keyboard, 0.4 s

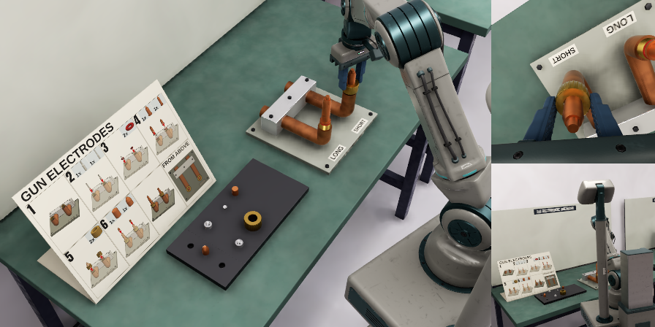R 237 1011 1171, 1 100 0, -86 1 -51, 40. Camera 1979, -2 75 66, 100 3 0

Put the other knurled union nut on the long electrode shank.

> r4 s1 z19
